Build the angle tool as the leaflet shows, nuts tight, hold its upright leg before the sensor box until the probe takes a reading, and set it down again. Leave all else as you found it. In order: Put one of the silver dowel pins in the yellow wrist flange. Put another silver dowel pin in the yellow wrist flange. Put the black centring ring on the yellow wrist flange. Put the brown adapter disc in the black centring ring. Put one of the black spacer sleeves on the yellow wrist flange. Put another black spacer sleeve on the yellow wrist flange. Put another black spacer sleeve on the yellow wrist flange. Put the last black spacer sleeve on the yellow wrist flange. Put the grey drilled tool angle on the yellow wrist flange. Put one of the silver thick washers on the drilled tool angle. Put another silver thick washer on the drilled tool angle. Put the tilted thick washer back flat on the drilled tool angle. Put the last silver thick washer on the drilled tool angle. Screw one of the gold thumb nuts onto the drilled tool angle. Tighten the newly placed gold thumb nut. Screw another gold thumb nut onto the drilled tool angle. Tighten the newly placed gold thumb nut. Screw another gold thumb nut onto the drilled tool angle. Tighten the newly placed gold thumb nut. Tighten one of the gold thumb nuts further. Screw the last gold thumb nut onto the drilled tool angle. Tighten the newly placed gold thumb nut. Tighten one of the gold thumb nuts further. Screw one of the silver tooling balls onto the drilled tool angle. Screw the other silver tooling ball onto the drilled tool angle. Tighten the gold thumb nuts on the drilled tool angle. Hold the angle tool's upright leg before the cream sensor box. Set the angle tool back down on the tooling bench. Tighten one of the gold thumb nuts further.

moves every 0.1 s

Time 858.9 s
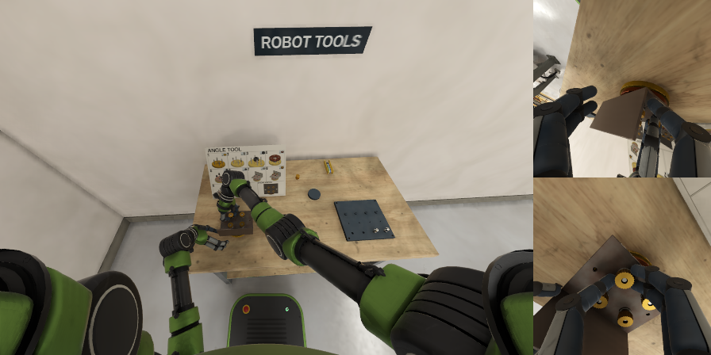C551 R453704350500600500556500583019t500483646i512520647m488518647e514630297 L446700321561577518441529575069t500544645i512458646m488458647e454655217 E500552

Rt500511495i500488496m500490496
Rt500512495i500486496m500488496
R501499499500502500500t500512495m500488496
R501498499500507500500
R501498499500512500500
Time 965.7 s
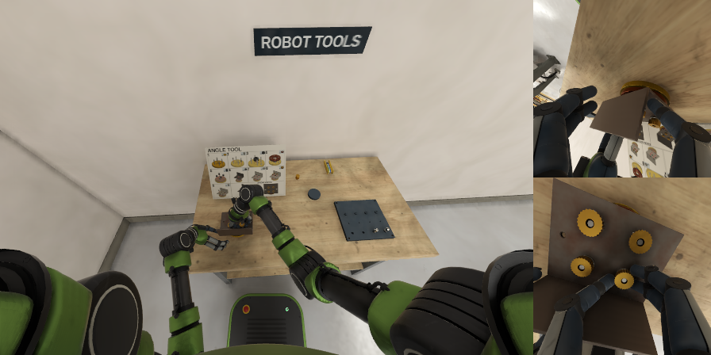C551 R468705339500600500587500549019t500482646i512519647m488518647e532650276 L446700321561577518441529575069t500544645i512458646m488458647e454655217 E500552

Rt500501499i500499499m500498499
Rt500511495i500491497m500491496
Rt500522489i500483493m500483492
Rt500529484i500477490m500477489
Rt500525487i500479491m500480491
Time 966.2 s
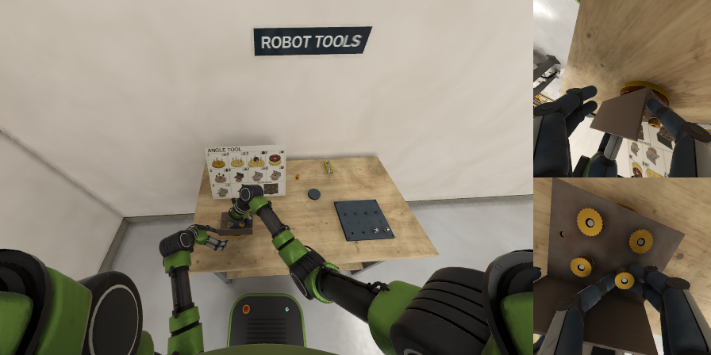C551 R468705339500600500587500549015t500485644i512518646m488516646e532650276 L446700321561577518441529575069t500544645i512458646m488458647e454655217 E500552

R501498500500503500500t500518492i500484494m500485495
R501498500500507500500
R501498500500511500500
R501498500500514500500t500521490i500482493m500483493
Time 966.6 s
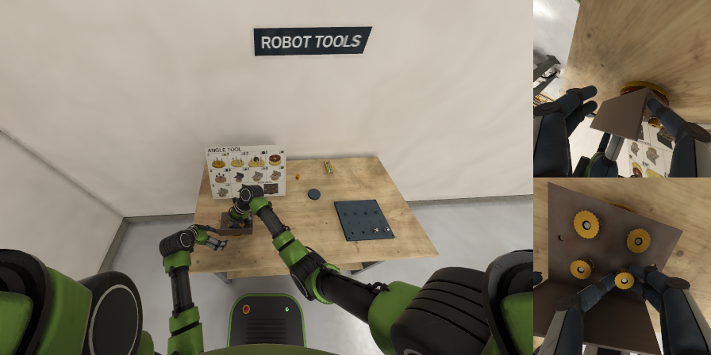C551 R468705339500600500591500542015t500485645i512518646m488516646e533650275 L446700321561577518441529575069t500544645i512458646m488458647e454655217 E500552

R501498500500516500500t500524488i500480492m500480492
R501498500500517500500t500526486i500478490m500478490
R501499499500517500500
R501499499500517500500i500479491
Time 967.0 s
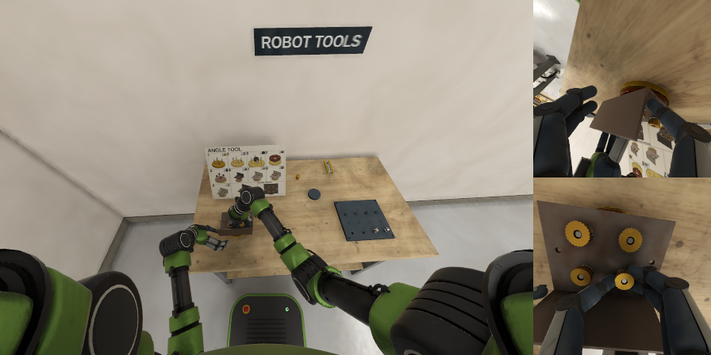C551 R468705339500600500597500526014t500485644i512516646m488516646e534652273 L446701321561577518441529575069t500544645i512458646m488458647e454655217 E500552

R501499498501514500500
hold
hold
hold
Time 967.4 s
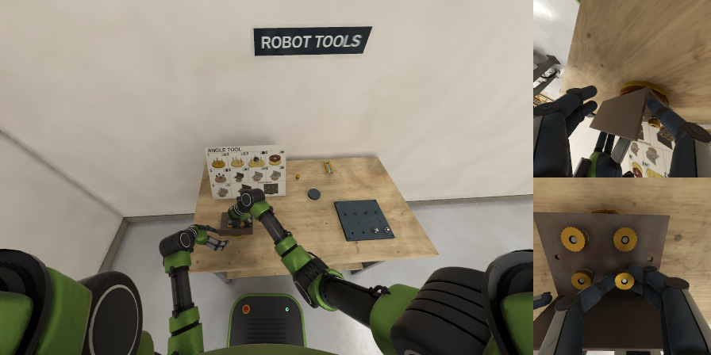C551 R468705339501600500599499517014t500485644i512517646m488516646e535652271 L446701321561577518441529575069t500544645i512458646m488458647e454655217 E500552

hold
R501498499500505501500
R501498499500508501500
R501498499500511501500
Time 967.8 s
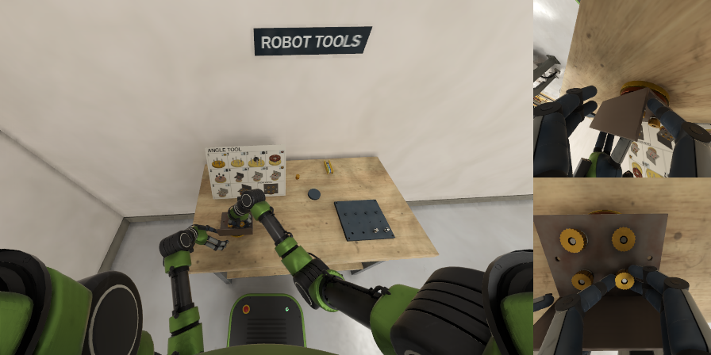C551 R468705339500600500599500512014t500485644i512517646m488516646e535653270 L446701321561577518441529575069t500544645i512458646m488458647e454655217 E500552

R501498500500512500500
R501498500500513500500
R501498501500512500500
R501498500500509500500
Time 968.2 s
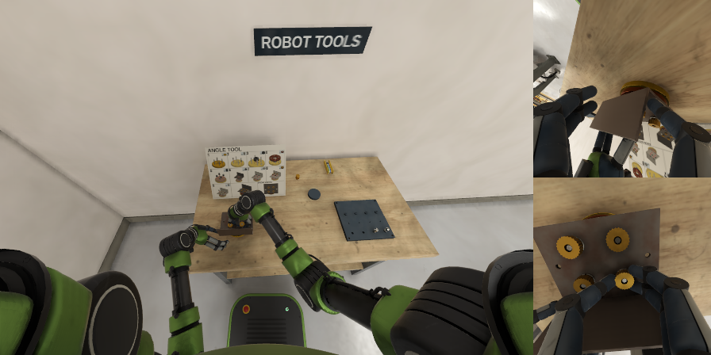C551 R468705339500600500600500500014t500485644i512517646m488516646e536653269 L446700321561577518441529575069t500544645i512458646m488458647e454655217 E500552

hold
hold
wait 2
Rt500529483i500476488m500474487
R501499499500502500500t500530483i500475488m500473487
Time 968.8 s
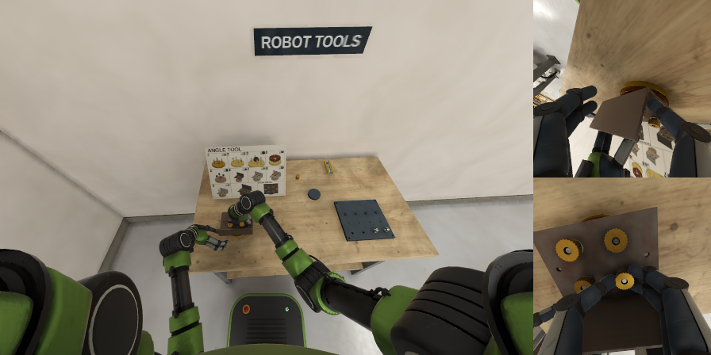C551 R468705339500600500600500497014t500485644i512516646m488516646e536653269 L446701321561577518441529575069t500544645i512458646m488458647e454655217 E500552

R501499499500506500500
R501498500500511500500t500530482m500473486
R501498500500515500500
R501499499500517501500
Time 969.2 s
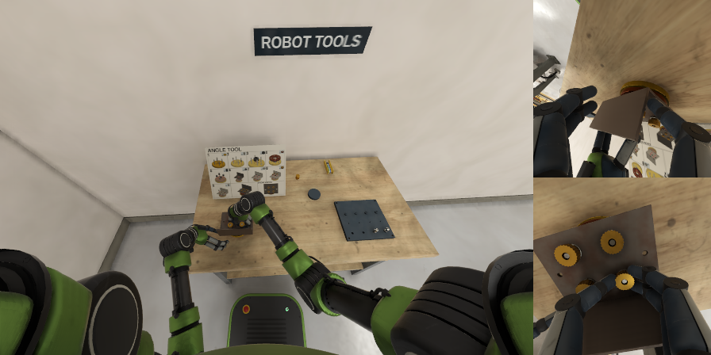C551 R468705340501600500599499487014t500485644i512516646m488516646e536654268 L446701321561577518441529575069t500544645i512458646m488458647e454655217 E500552

hold
R501498498501508501500
hold
R501499498500502500500
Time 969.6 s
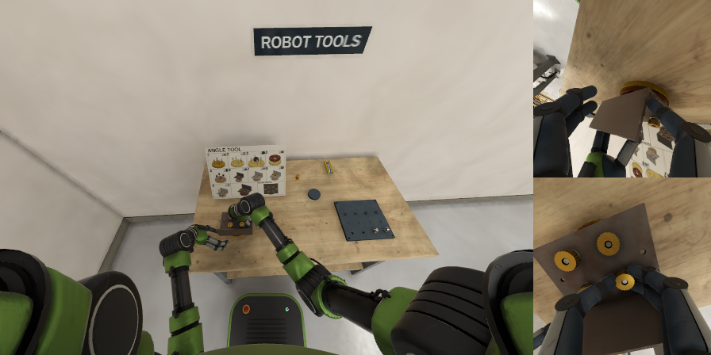C551 R468705339500600500598500479014t500485644i512515646m488517646e537654266 L446701321561577518441529575069t500544645i512458646m488458647e454655217 E500552

hold
R501499499t500527484m500476489
hold
Rt500519490m500474488
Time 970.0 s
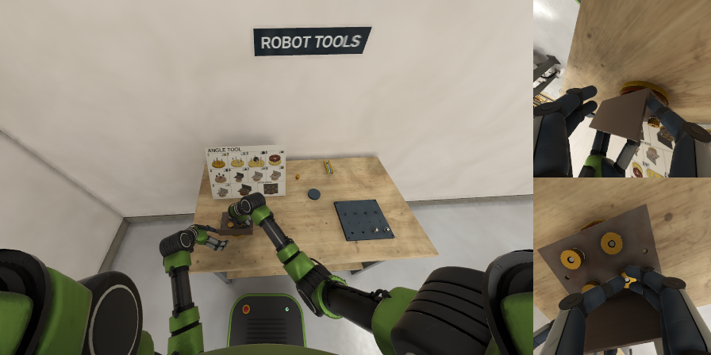C551 R467704340498600500598502478001t500496638i512513645m488516646e537654267 L446701321561577518441529575070t500544646i512458646m488458647e454655218 E500552

hold
hold
hold
R502502499t500513494i500484493m500479491
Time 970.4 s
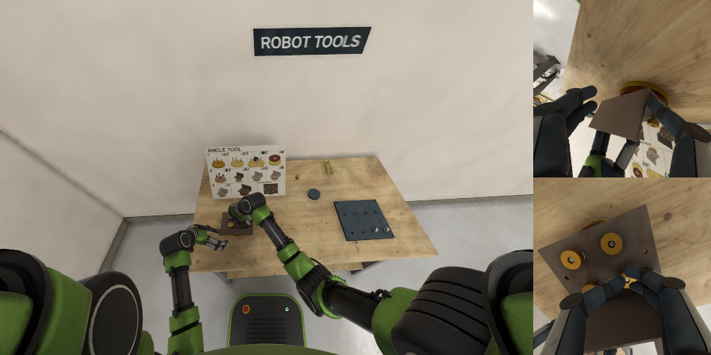C551 R468703340498600500597502477001t500496639i512511645m488516646e537654267 L446701321561578518441529575069t500544645i512458646m488458647e453655218 E500552

R502499499t500503499i500496499m500493498
R502495499t500497501i500502501m500501500
R502491499t500496501i500504500m500502500
R501488498t500495501i500505500m500504500
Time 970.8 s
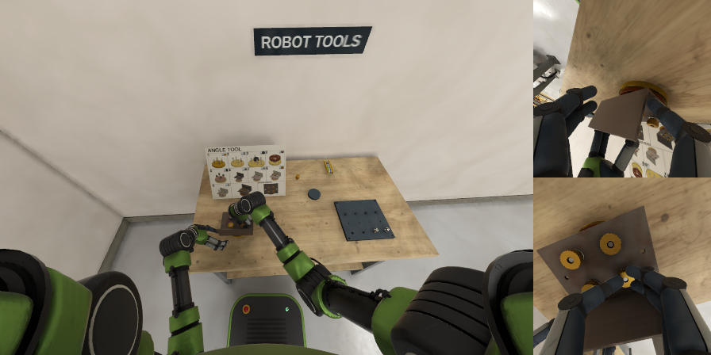C551 R468702340500600500597500478007t500493640i512514645m488519647e537654267 L446701321561577518441529575069t500544645i512458646m488458647e454655217 E500552

R500487498
hold
R501495499t500494503i500502501
R501498499t500492504i500503501
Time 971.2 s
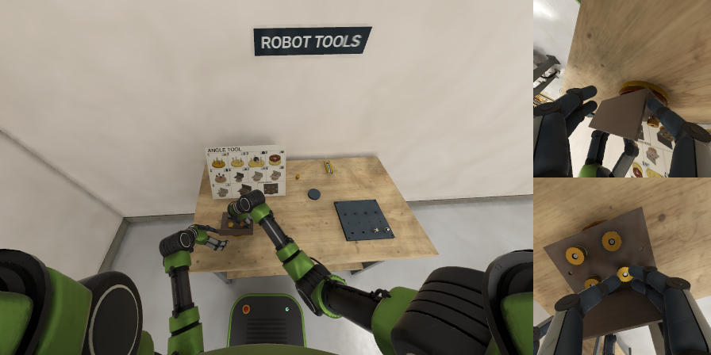C551 R468700340500600500597500478014t500487642i512517646m488520647e537654267 L446700321561577518441529575069t500544645i512458646m488458647e454655218 E500552

Rt500492504
Rt500494503
hold
R499499499500499500500t500493501i500506501m500504500
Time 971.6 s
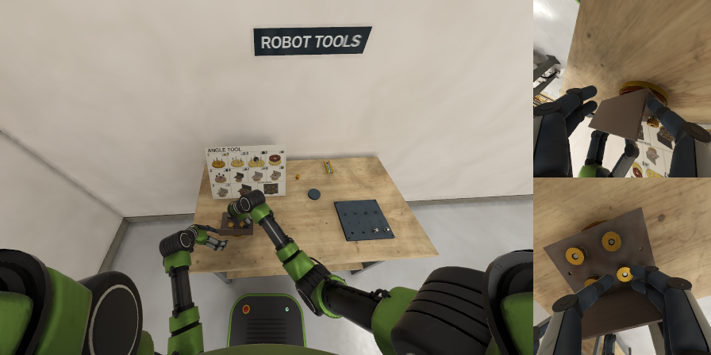C551 R468699339500600500597500478023t500480645i512519646m488520647e537654267 L446700321561577518441529575069t500544645i512458646m488458647e454655217 E500552

R496497499500495500500
R492496498500490500500
R488495498500485500500i500502500
R485495497500481500500
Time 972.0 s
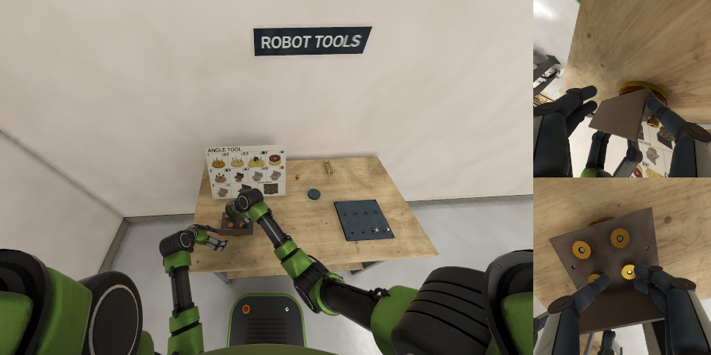C551 R465699339500600500599500488032t500475646i512524647m488524647e535653268 L446700321561578518441529575069t500544645i512458646m488458647e454655217 E500552

R482496497500479500500
R481498497500478500500
R481498497500477501500
R483499497500477501500
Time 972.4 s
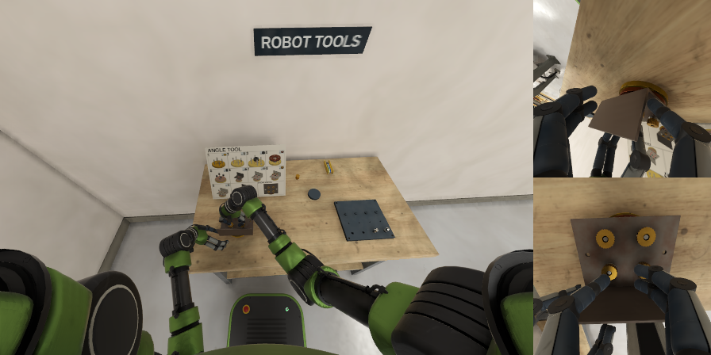C551 R459698339500600500599500512033t500475646i512525647m488524647e531651273 L446700321561577518441529575069t500544645i512458647m488458647e454655217 E500552

R486499497500478501500
R489500498500479500500
R491500498500482500500
R493501498500485500500
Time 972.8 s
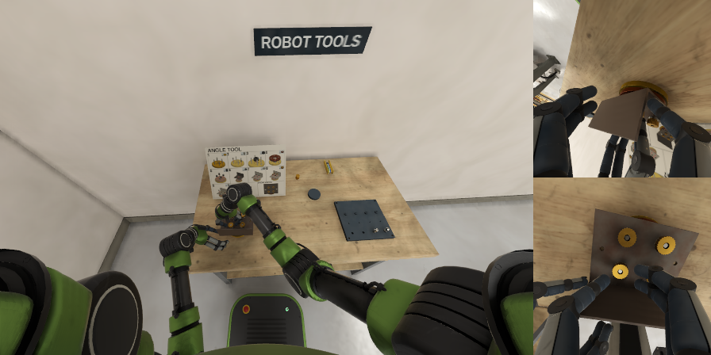C551 R456698338500600500595500532033t500475646i512525647m488524647e527648277 L446700321561577518441529575069t500544645i512458646m488458647e454655217 E500552

R495502498500489500500
R497502499500492500500
R498501499
hold
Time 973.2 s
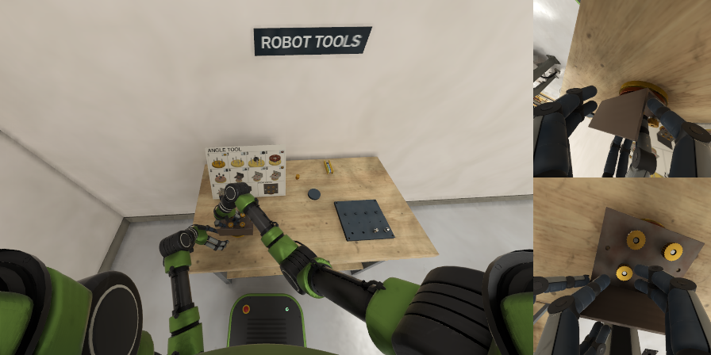C551 R454699338500600500591500542033t500475646i512525647m488524647e525647279 L446701321561577518441529575069t500544645i512458646m488458647e454655217 E500552

hold
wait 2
R502501499
R503502498
R503506499
